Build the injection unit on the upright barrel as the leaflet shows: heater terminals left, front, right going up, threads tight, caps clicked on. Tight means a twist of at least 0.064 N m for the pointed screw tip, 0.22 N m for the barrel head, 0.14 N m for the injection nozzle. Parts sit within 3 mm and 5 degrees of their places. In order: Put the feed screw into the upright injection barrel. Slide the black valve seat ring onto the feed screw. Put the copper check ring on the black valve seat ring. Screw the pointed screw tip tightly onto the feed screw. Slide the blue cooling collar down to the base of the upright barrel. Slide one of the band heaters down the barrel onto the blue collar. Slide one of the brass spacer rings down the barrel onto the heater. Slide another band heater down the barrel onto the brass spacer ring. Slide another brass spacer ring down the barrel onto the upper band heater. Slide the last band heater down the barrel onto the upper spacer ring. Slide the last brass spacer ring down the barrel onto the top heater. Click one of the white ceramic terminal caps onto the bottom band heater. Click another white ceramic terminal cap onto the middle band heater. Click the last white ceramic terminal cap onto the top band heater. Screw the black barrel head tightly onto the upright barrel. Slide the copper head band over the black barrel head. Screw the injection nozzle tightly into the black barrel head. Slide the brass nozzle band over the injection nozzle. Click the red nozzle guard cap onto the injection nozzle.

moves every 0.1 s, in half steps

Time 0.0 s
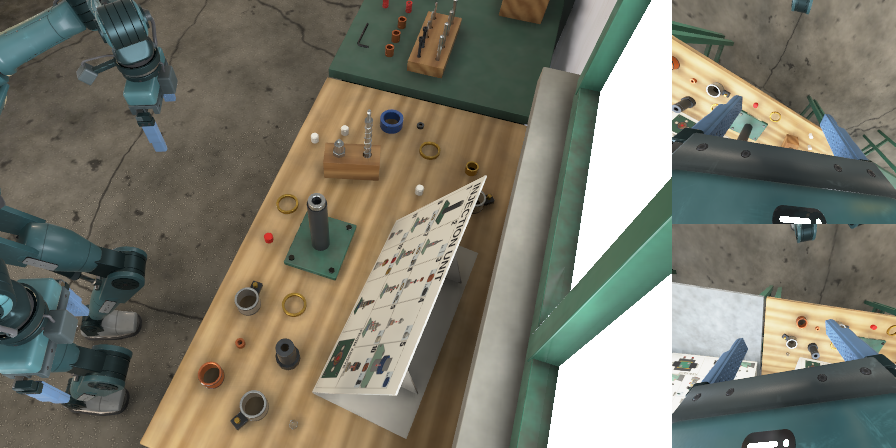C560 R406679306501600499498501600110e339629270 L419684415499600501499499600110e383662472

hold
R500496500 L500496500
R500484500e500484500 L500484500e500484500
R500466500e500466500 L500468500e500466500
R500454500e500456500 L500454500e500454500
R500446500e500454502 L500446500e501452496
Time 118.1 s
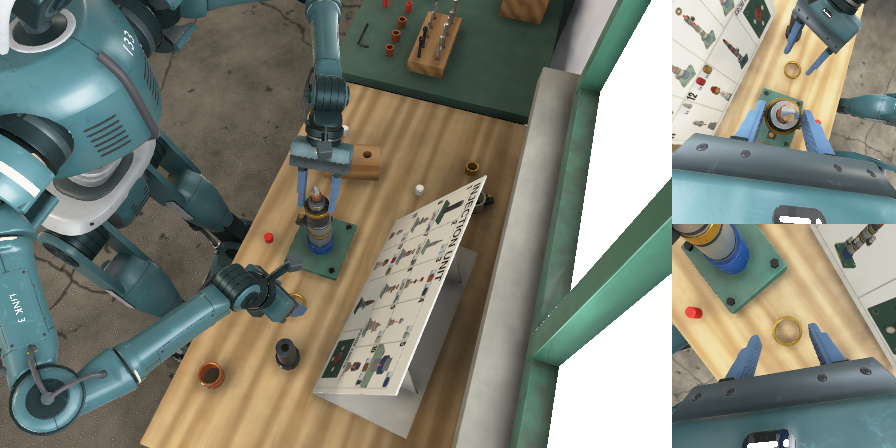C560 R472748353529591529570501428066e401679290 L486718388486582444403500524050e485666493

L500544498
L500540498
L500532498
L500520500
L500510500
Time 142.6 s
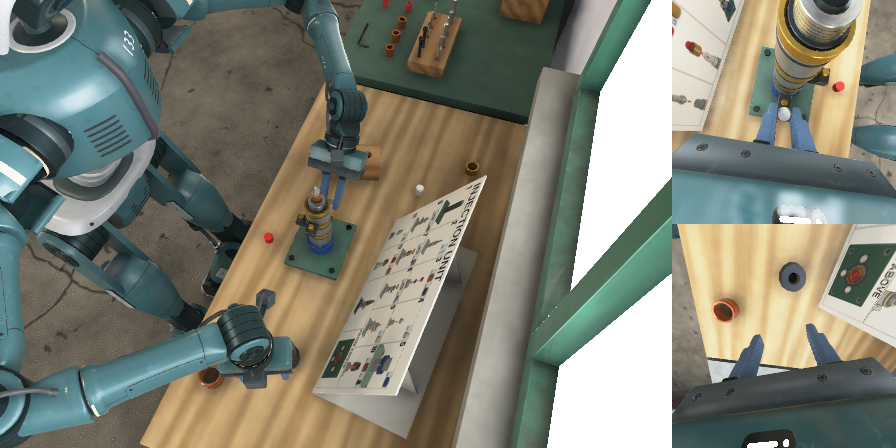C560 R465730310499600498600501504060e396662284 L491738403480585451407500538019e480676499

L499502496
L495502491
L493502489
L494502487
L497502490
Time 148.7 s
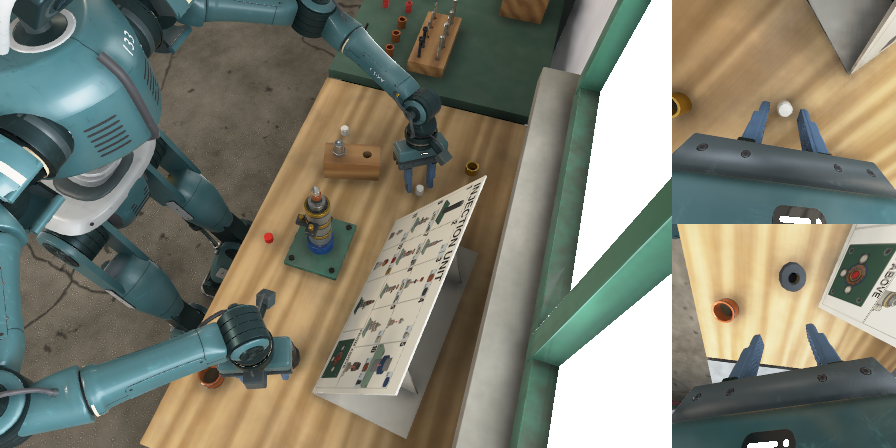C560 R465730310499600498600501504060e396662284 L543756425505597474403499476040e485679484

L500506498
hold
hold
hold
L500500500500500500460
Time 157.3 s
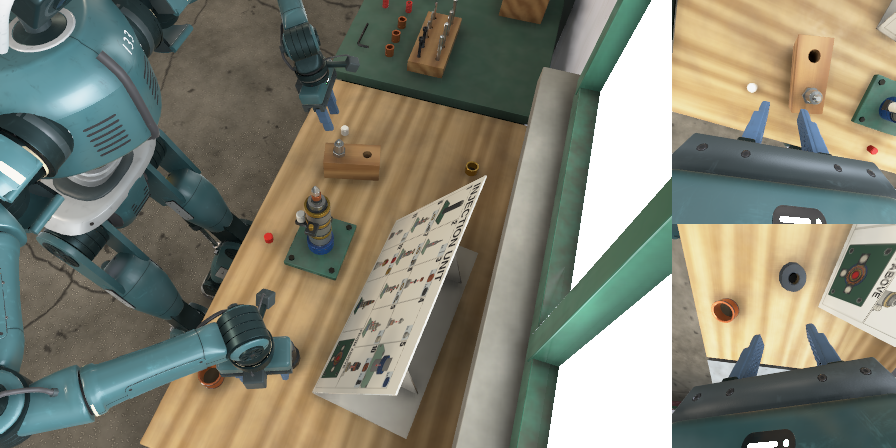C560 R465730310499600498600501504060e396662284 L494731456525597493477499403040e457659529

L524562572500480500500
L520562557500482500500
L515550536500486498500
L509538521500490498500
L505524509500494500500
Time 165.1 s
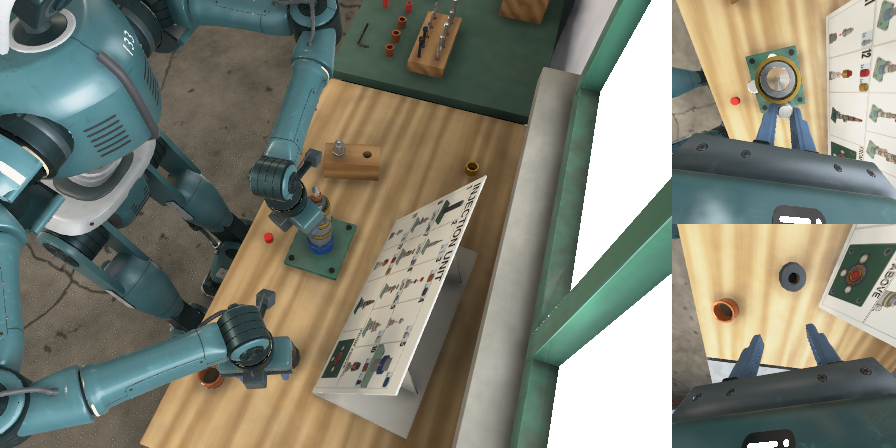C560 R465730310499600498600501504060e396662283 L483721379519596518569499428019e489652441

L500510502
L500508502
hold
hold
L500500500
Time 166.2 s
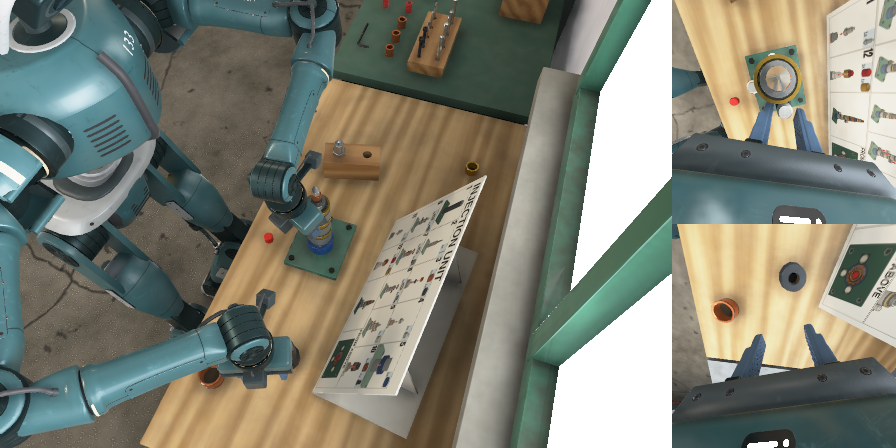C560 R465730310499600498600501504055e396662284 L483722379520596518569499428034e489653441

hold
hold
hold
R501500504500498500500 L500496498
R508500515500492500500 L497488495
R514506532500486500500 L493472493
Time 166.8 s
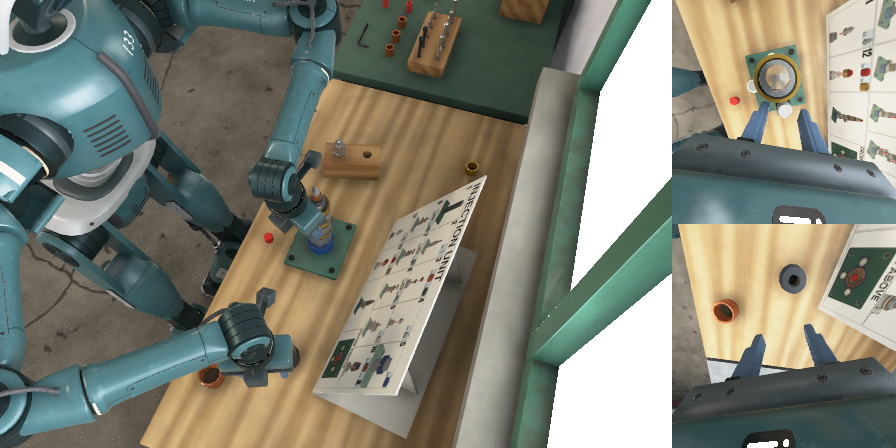C560 R466730312499600498600501506055e397662284 L483721379519596518569499428041e489652441

R520520555500482500500 L487452492500500502500
R523530566500480500500 L487430494497500504500
R518532557500482500500 L490410503495500503500
R512526540500484500500 L495402518495500505500
R507516521500490500500 L503406539493500507500
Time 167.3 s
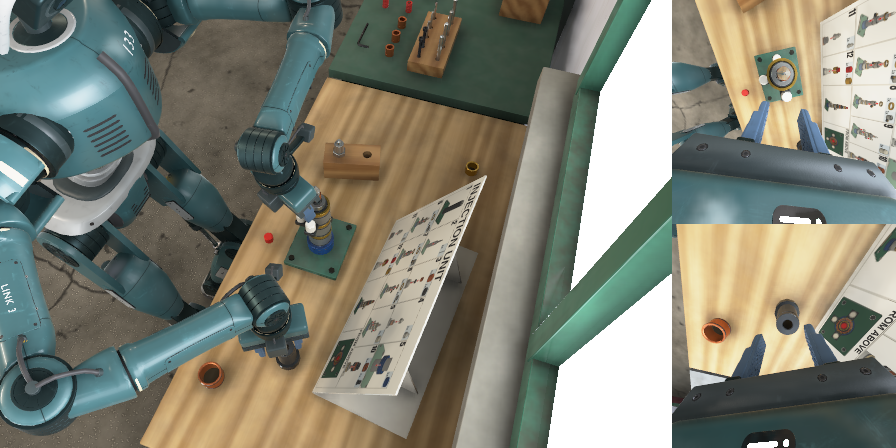C560 R471736325499600498598501522055e407666289 L480701379517597515569499428041e489643444

R505508511500494500500 L512418560491500509500
L517436577490500511500
L520458588492500511500
L523484594493500509500
L527506597493500507500
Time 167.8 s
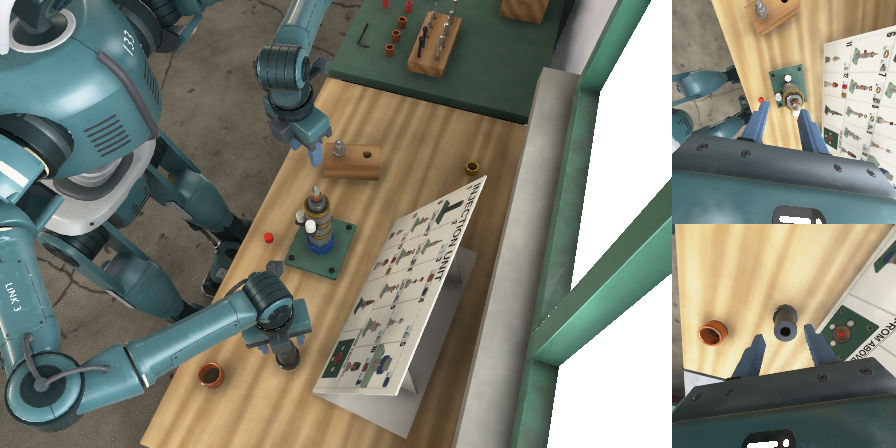C560 R471737327499600498597501525055e408667289 L485687399509599507569499428041e490639470

L527528597495500507500
L524542588495500507500
L525554582497500506500
L523564580497500504500
L524570574497500504500
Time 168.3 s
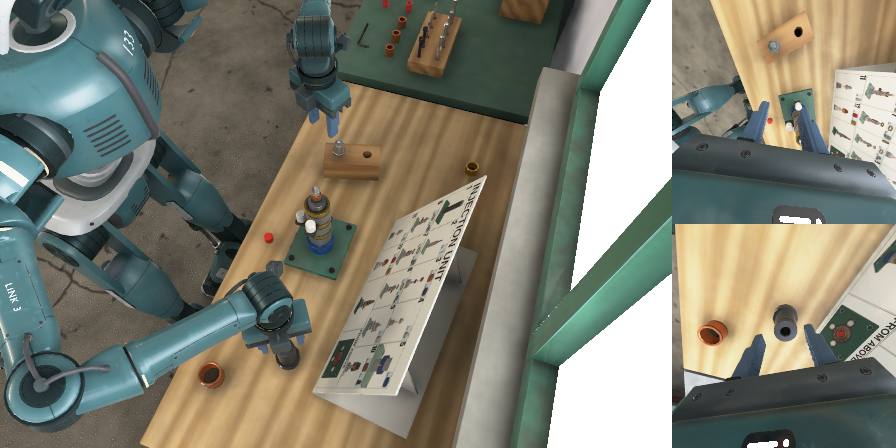C560 R471737327500600498597501525055e408667289 L491699423503600502569499428041e484648497

L523576568
L521582564498500502500e466526556
L518582555
L516576547
L510562532500500500500
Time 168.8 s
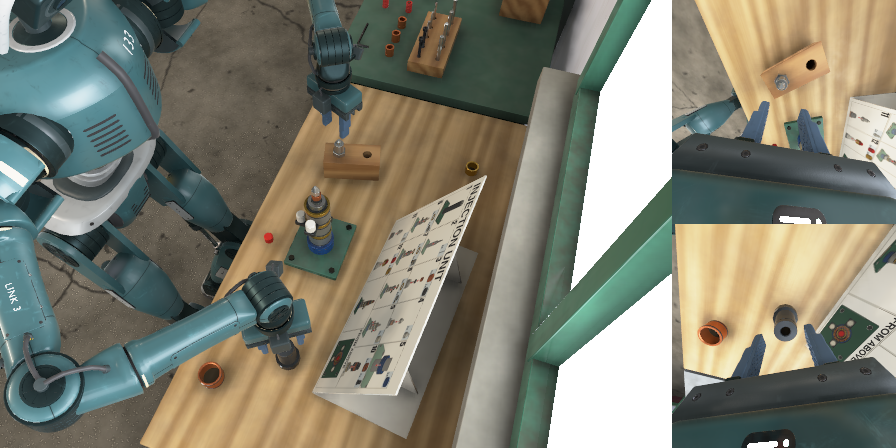C560 R471737327500600498597501525055e408667289 L497719438501600500569499428041e476656511

L505548521
L505532511
L503518507
L504510503
hold
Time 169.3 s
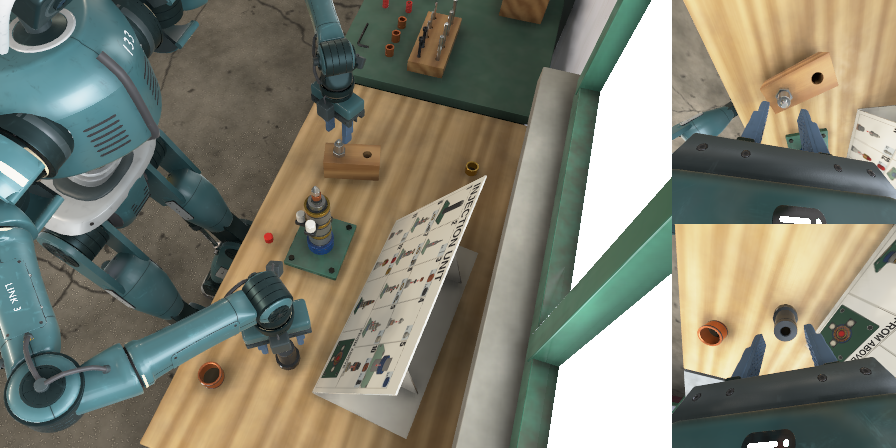C560 R471737327499600498597501525055e408667289 L498727442501600500569499428041e475658512

hold
hold
R502510500
R504520501
R504536499
R504544499
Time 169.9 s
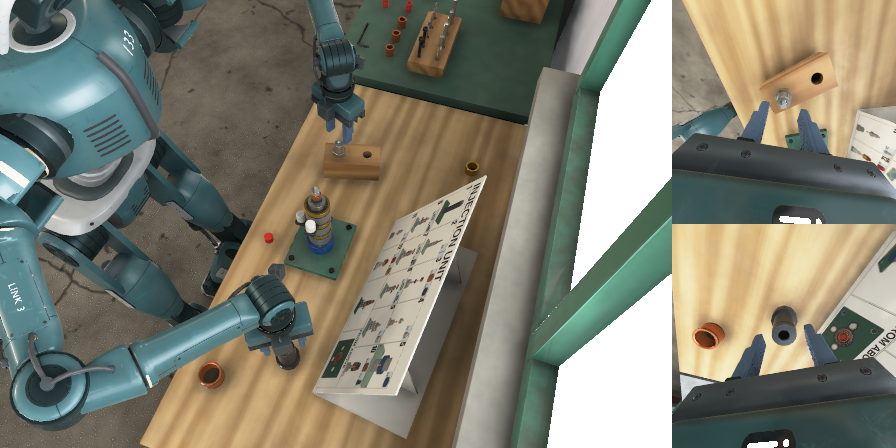C560 R472741326499600498597501524055e408668290 L498727442501600500569499428041e475658512

R502540498
R502528498
R500516498
R500508500
R500502500
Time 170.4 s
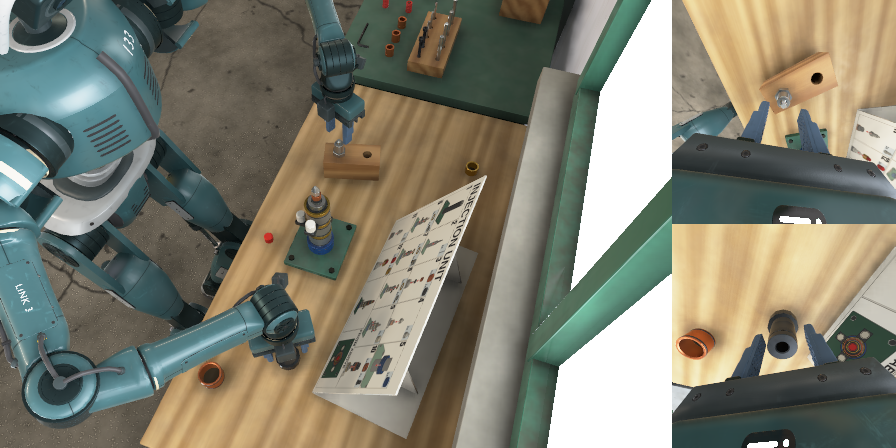C560 R472748326499600498597501525055e409672291 L498727442501600500569499428041e475658512

hold
hold
R498500502
R497500504
hold
hold
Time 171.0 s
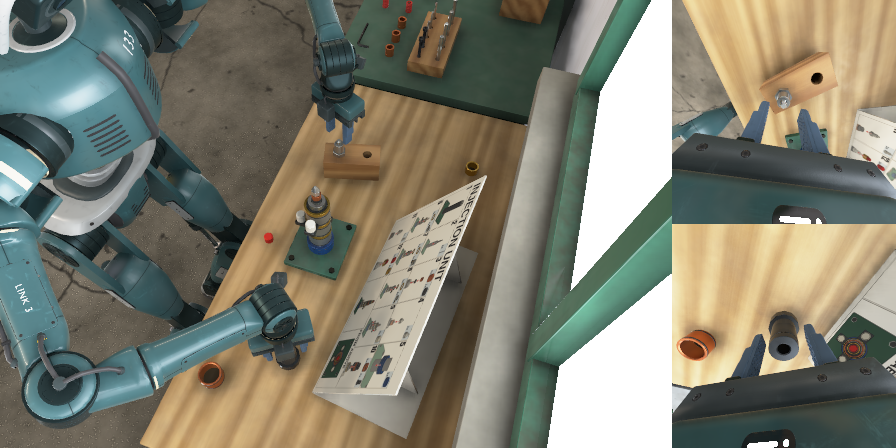C560 R472748327499600498597501525055e409672291 L498727442501600500569499428041e475658512

hold
R500500500500500500460
R500500500500500500460
R500500500500500500460
R500500500500500500460
hold
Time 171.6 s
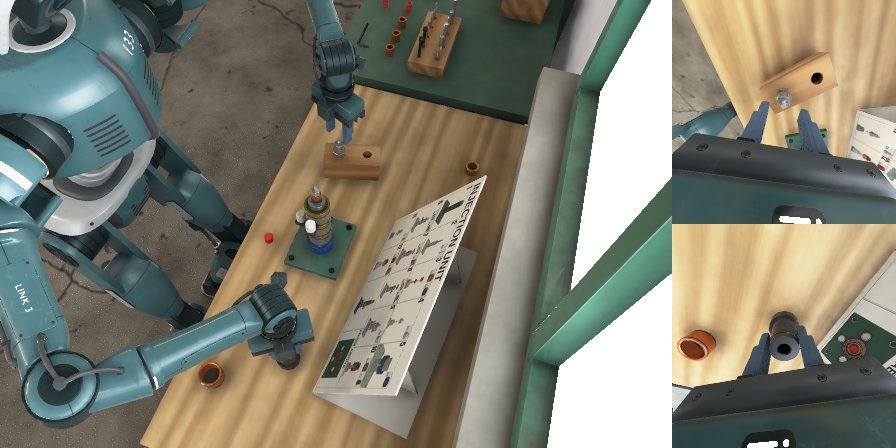C560 R472748327499600498597501525036e409672291 L498727442501600500569499428041e475658512

hold
R500494502
R500482502
R503460507500494500500
R506436517500486500500
R508416529500478500500
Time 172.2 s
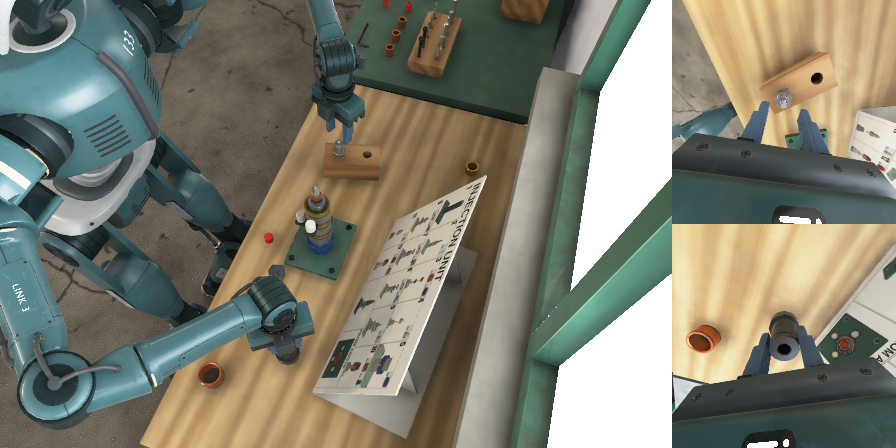C560 R472741328499600498596501529036e409669291 L498727442501600500569499428041e475658512

R510404542500472500500
R513406550500470500500e529456510
R518410559500468500500
R519414565500468500500
R520418572500468500500
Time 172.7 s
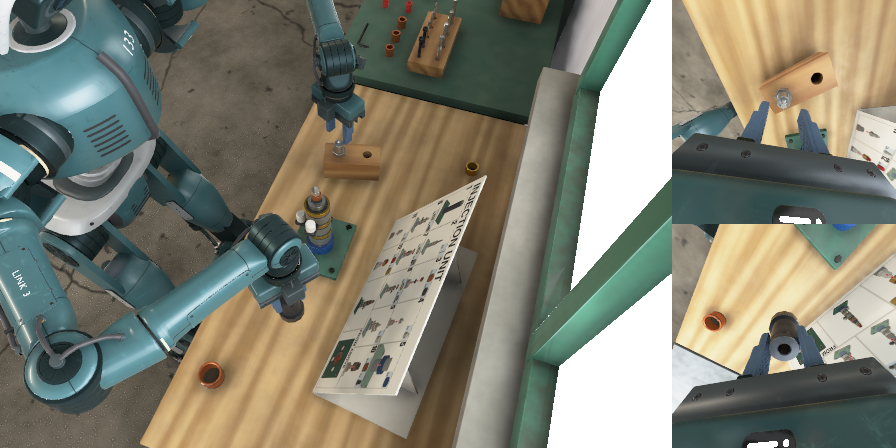C560 R476717342500600498584501554036e418658294 L498727442501600500569499428041e475658512

R521422576500466500500
R521426578500466500500
R521430580500466500500
R521434580500464500500
R523438580500464498500
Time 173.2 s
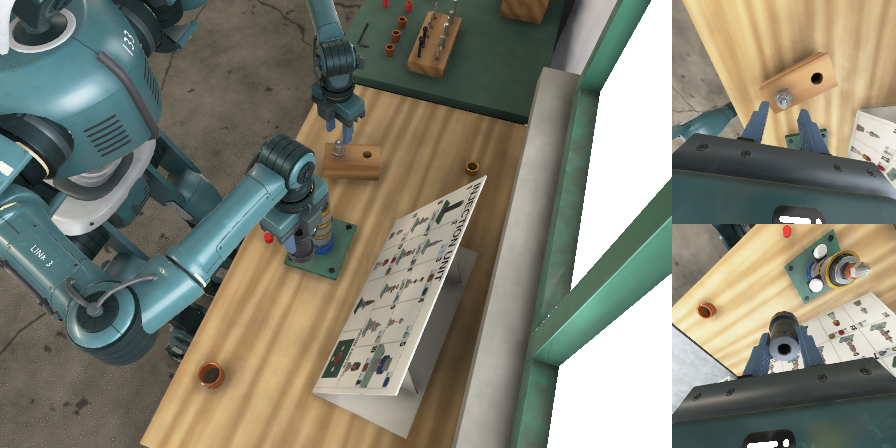C560 R482698363500600498563502578036e432650307 L498727442501600500569499428041e475658512

R523444582502464498500
R521452580502464500500
R520460576500462500500
R516474569500462500500
R513492563500464498500
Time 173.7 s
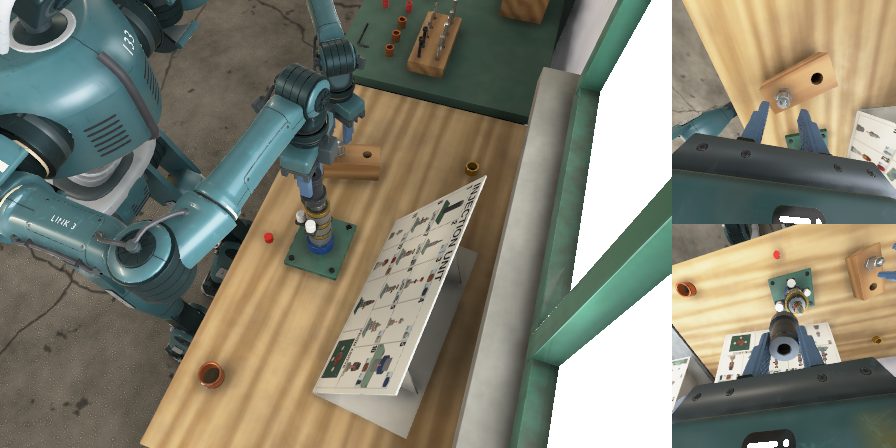C560 R487687384501600499533501594036e442644324 L498727442501600500569499428041e475658512

R507518548500470498500
R501546522500482500500
R497556504500490500500
R498548498
R498532500
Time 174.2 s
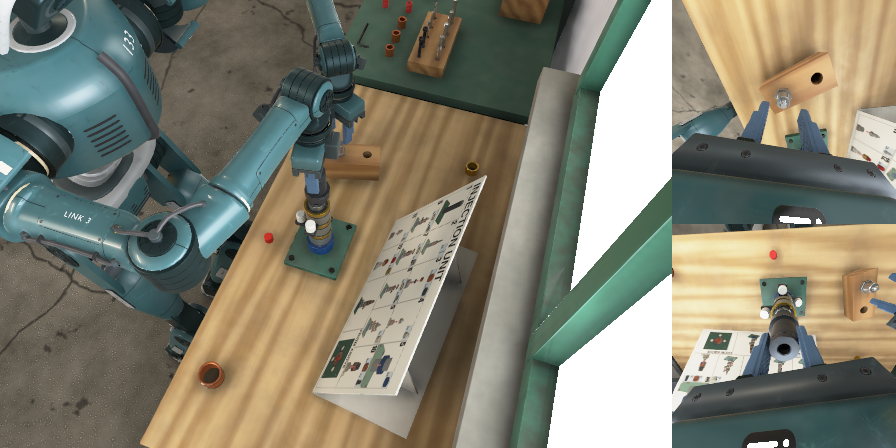C560 R487698390501600499517501599036e444649328 L498727441501600500569499428041e475658512

R500520500
R500510500
hold
hold
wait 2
R498500498
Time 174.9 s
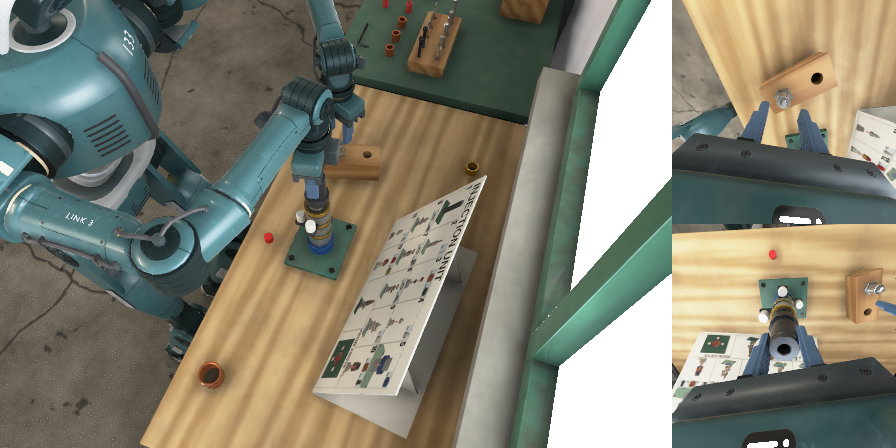C560 R487701390501600499517501598036e444651328 L498727442501600500569499428041e475658512

R498504500
R498506500
R500506500
R500504500
R500504500
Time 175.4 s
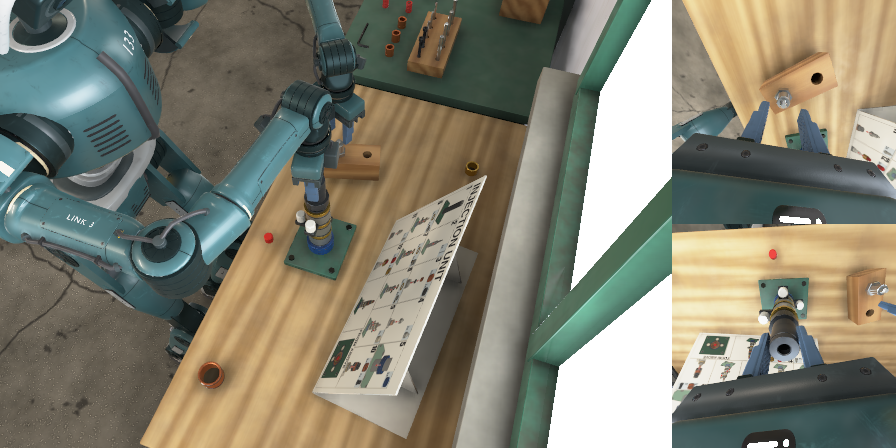C560 R487703390501600499517501598036e444652327 L498727442501600500569499428041e475658512

R500504500
R500504500
R502504500
hold
L500502500
hold
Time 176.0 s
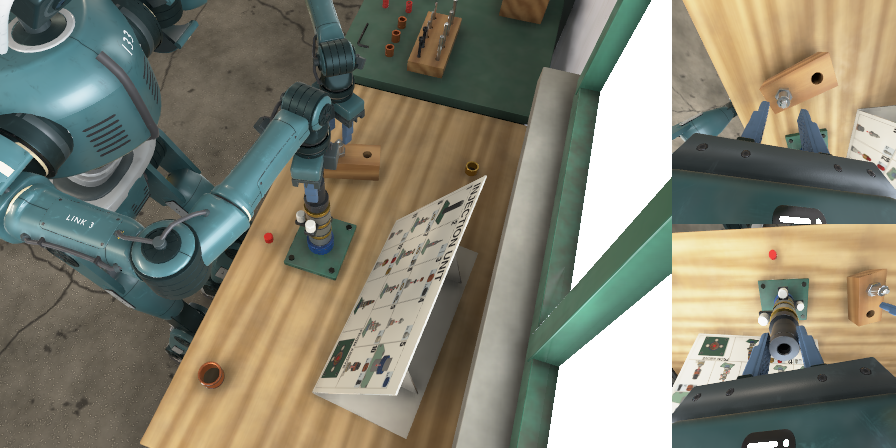C560 R487704390501600499517501599036e444652327 L498727442501600500569499428041e475658512

hold
hold
R504506501500546500500
R504508501500590500500
R504508501500610500500
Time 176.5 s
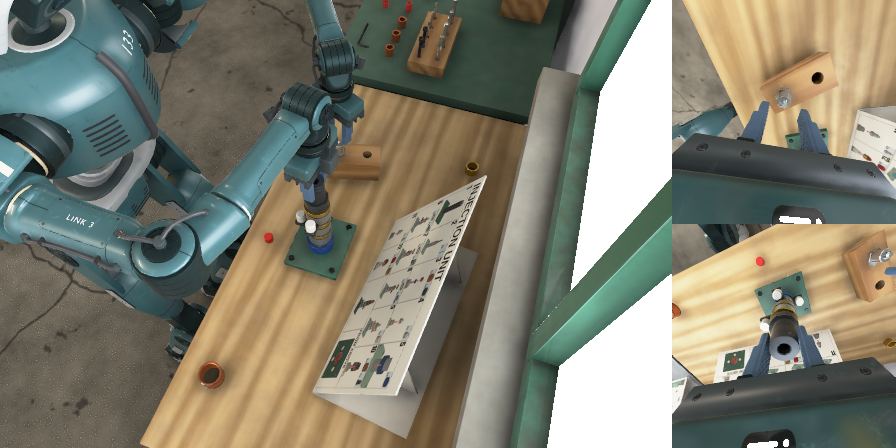C560 R487704390501600498555501584036e444652328 L497727442502600500569499428041e475659512

R504508501500614500500
R504508501500614500500
R504508501500612500500
R504508501500614500500
R504508501500612500500
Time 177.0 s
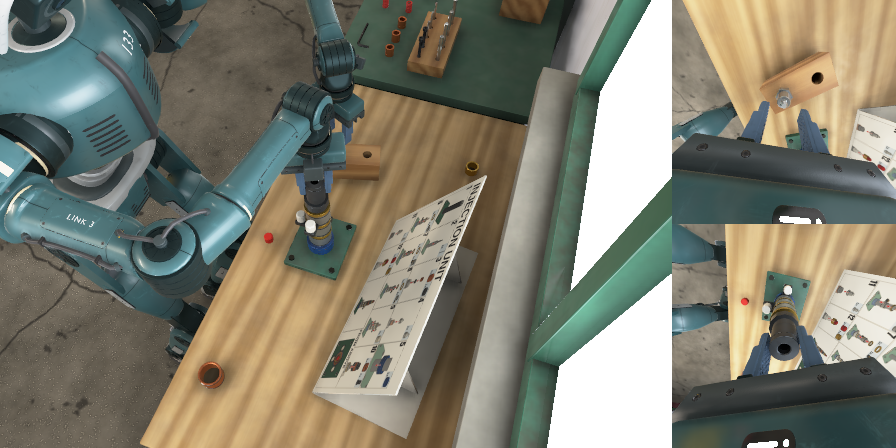C560 R487704389499600498600501498036e444652328 L498728442501600500569499428041e475659512

R502508500500614500500
R502506500500614500500
R502506500500612500500
R502506500500612500500e498496498
R502506500500614500500
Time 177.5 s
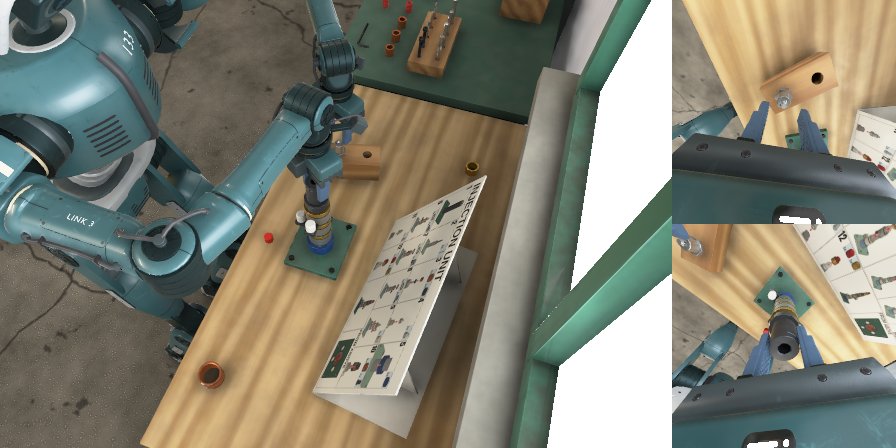C560 R487704389498600500550501413036e444652328 L498728442501600500569499428041e475659512

R502506500500612500500
R500506500500614500500
R500504500500614500500
R500504500500610500500
R500504500500612500500
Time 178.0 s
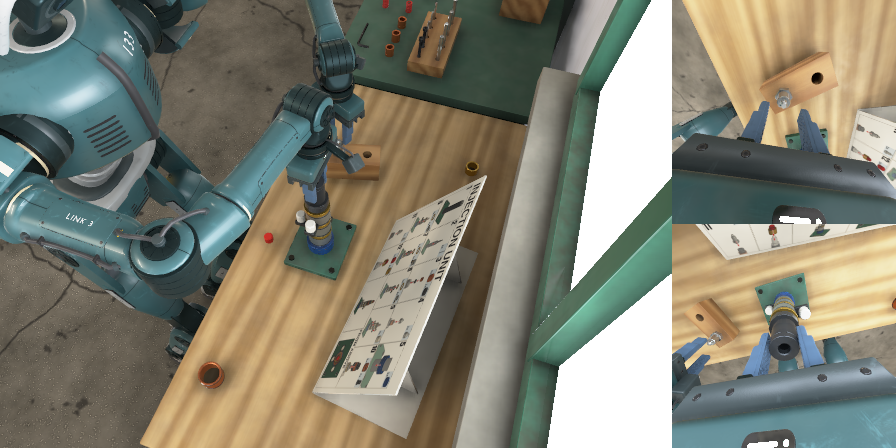C560 R486704389499600502453501412036e444651327 L498728442501600500569499428041e475659512

R500504502500612500500
R500502502500612500500
R500502502500612500500
R500502502500612500500
R500502502500612500500
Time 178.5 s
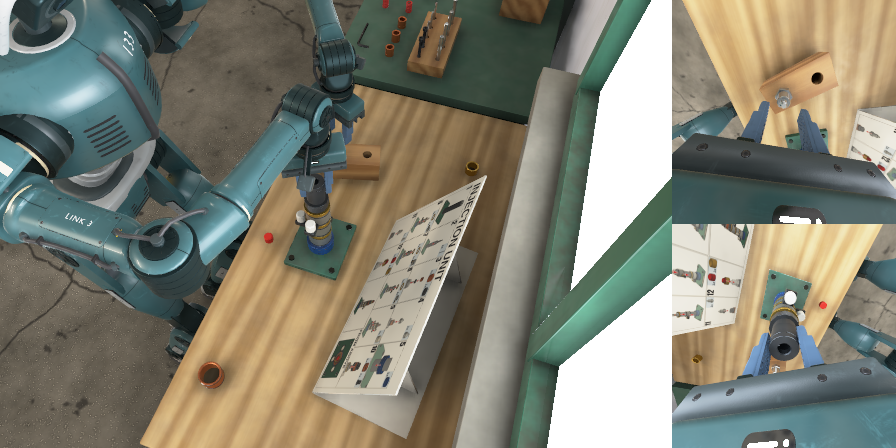C560 R486704389501600502401501485036e444651327 L498728442501600500569499428041e475659512

R500502502500604500500
R500500500500568500500
hold
hold
hold
R502504502500502500514
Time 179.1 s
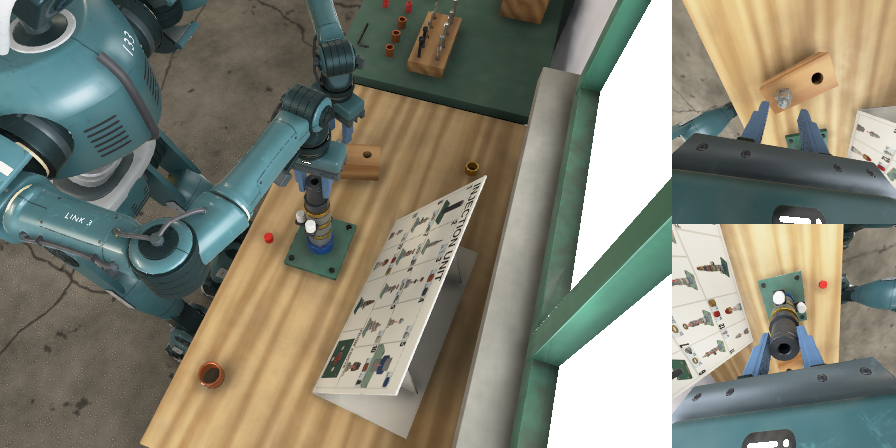C560 R486704390501600501406501533036e444650327 L498728442501600500569499428041e475659512

R502504500500502500508
hold
hold
R498500500500476500500
R498500502500434500500
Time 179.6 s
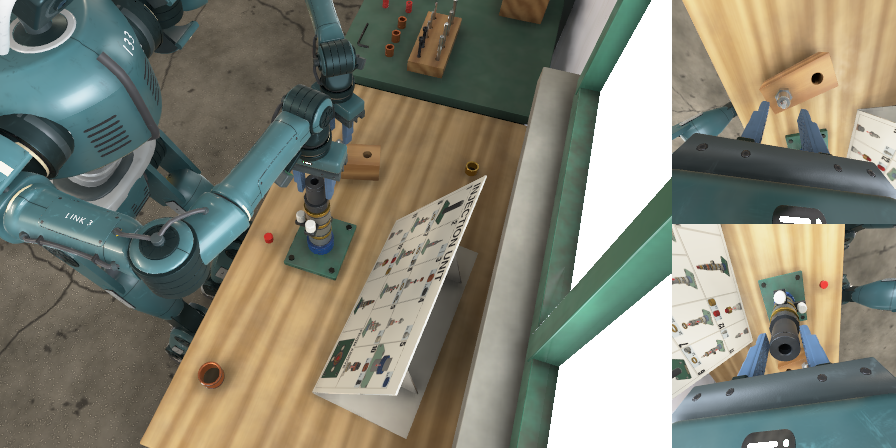C560 R486704390501600501404501528044e444651327 L498728442501600500569499428041e475659512

R500500502500404500500
R500500502500394500500
R500500500500392500500
R500500500500392500500
R502500500500392500500
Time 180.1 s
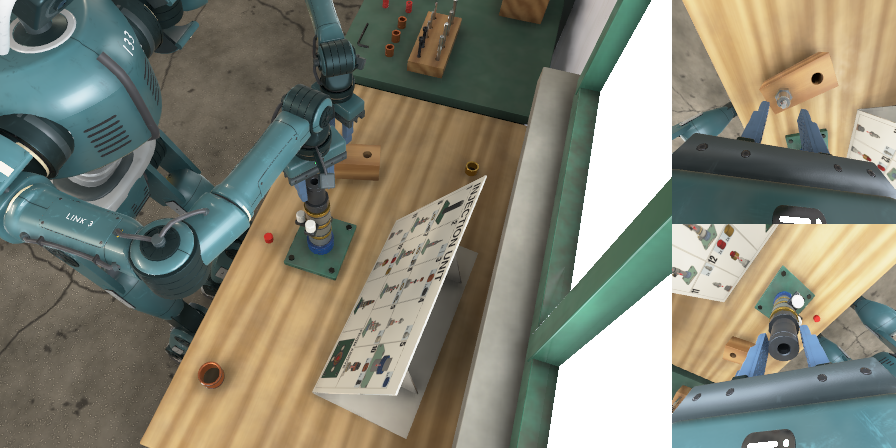C560 R486704389500600502420501440044e444651327 L498728442501600500569499428041e475659512

R502500500500392500500
R500500500500392500500
R500500500500394500500
R500500500500394500500
R500500500500394500500
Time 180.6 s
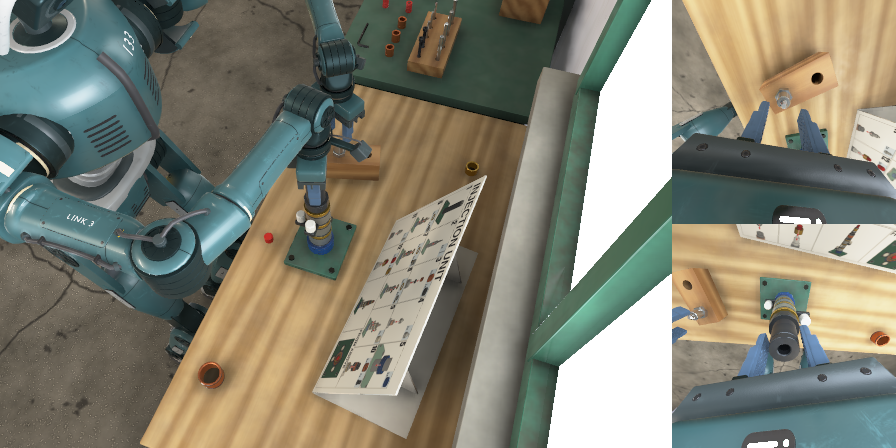C560 R486704389498600501505501400044e444652328 L498728442501600500569499428041e475659512

R500500500500392500500
R500500500500392500500
R500500502500394500500
R500500502500394500500
R500500500500392500500
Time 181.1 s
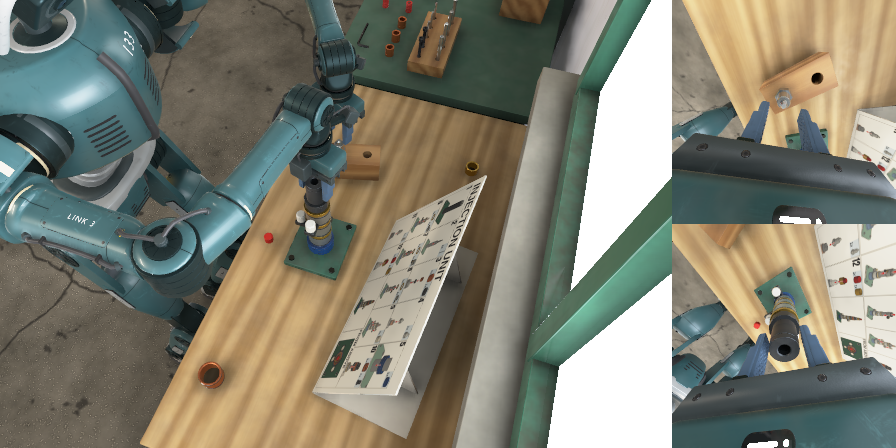C560 R487704389498600499586501449044e444652328 L498728442501600500569499428041e475659512

R500500500500392500500
R500502498500392500500
R500500498500392500500
R500500498500394500500
R500500500500392500500
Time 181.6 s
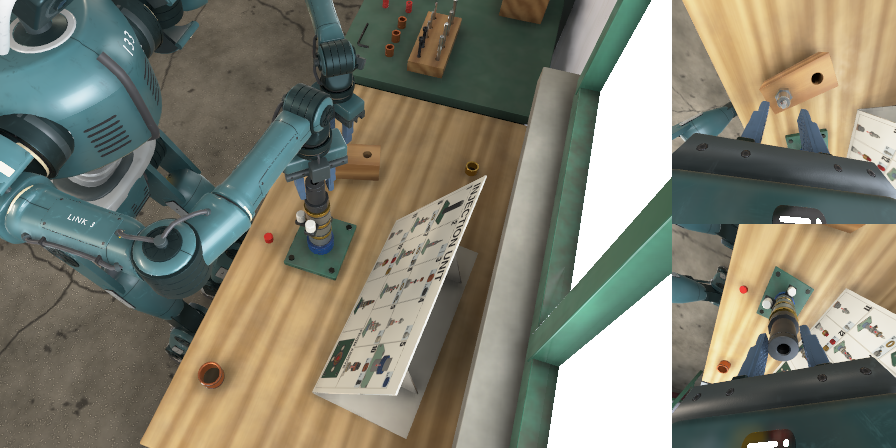C560 R488705389500600498590501544044e444652328 L498728442501600500569499428041e475659512

R500500500500392500500
R500500500500394500500
R500502500500394500500
R500502500500394502500
R500500500500392502500
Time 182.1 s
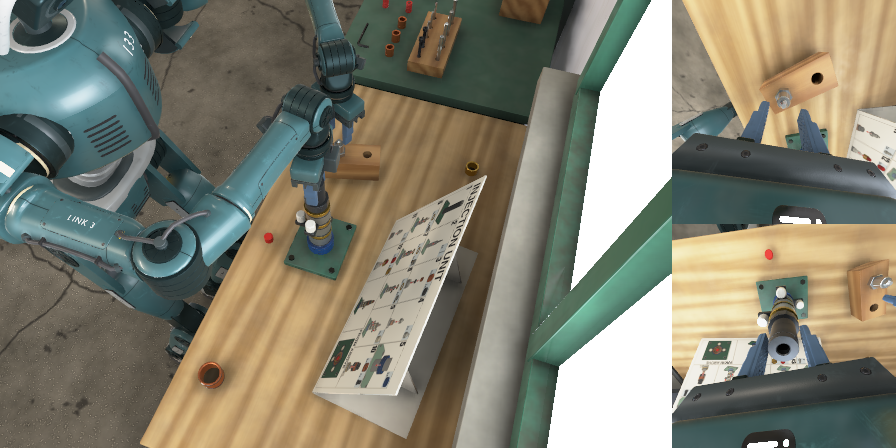C560 R487705390501600499514501599044e444652327 L498728442501600500569499428041e475659512

R500498500500392500500
R500498500500392500500
R502500500500394500500
R502500500500416500500
R500500500500456500500
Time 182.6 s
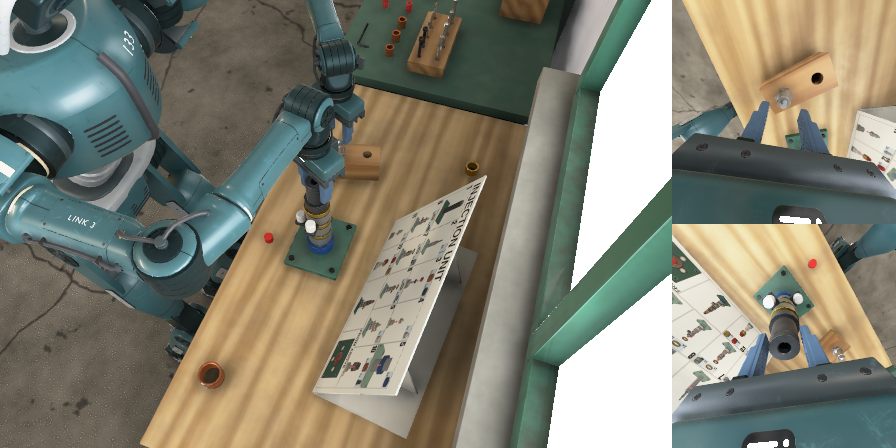C560 R487705390501600500430501571044e444653328 L498728442501600500569499428041e475659512

hold
hold
hold
R500500500500502500460
R500500500500500500460
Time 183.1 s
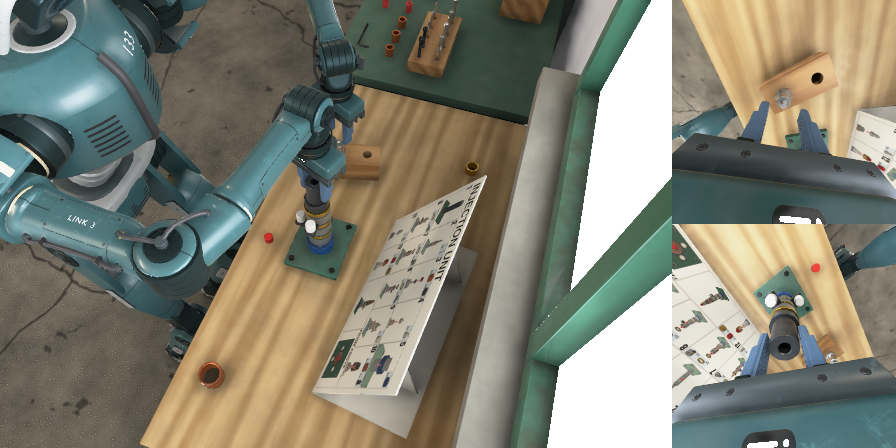C560 R487705390501600501426501567036e444653328 L498728442501600500569499428041e475659512

R500500500500500500461
hold
R502500500500524500500
R502500500500566500500
R502500500500596500500
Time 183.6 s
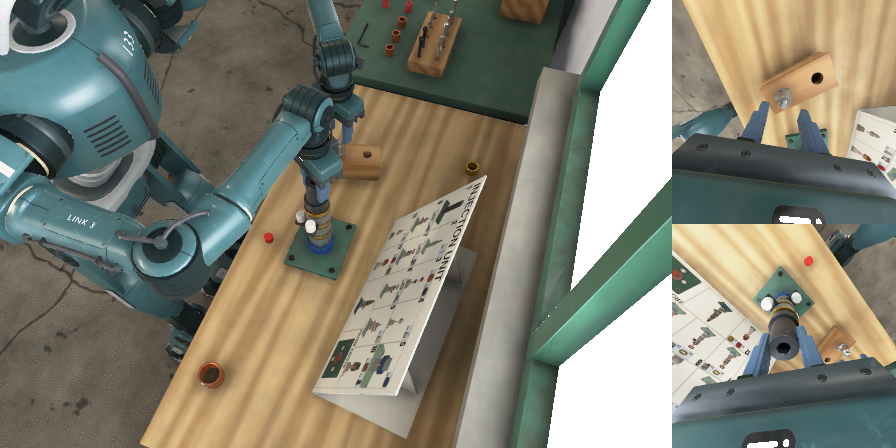C560 R487705390501600500449501586035e444653328 L498728442501600500569499428041e475659512

R502500500500608500500
R500500500500610500500
R500500502500610500500
R502500502500606500500
R502500502500608500500
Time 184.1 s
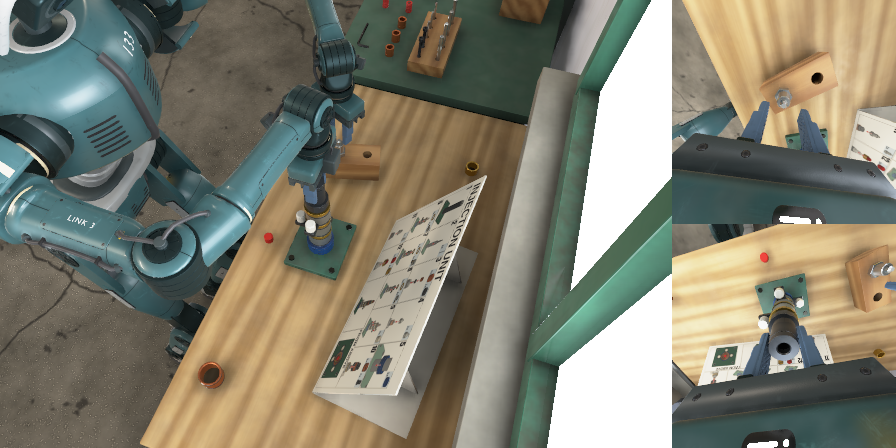C560 R487705390501600499543501590035e444652327 L498728441501600500569499428041e475659512

R501500504500608500500
R502500502500608500500
R502500502500608500500
R502500502500608500500
R501500504500606500500
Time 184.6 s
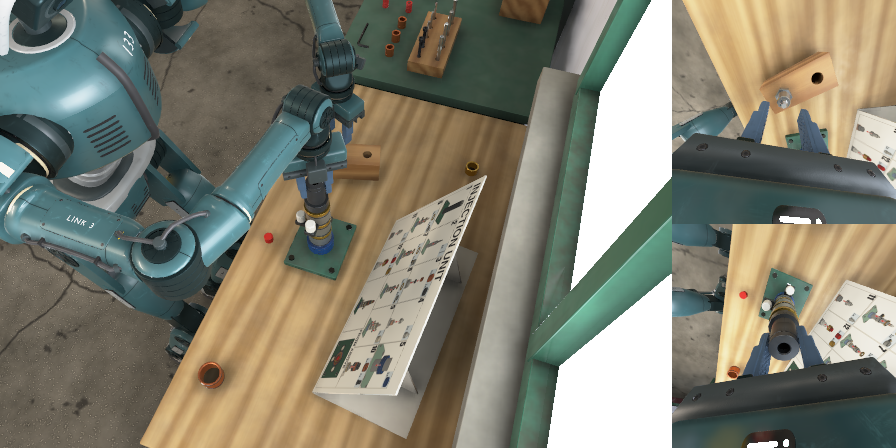C560 R487705389500600499597501523035e444652327 L498728442501600500569499428041e475659512

R501500504500606500500
R501500504500606500500
R501500504500610500500
R502500502500610500500
R502500502500608500500
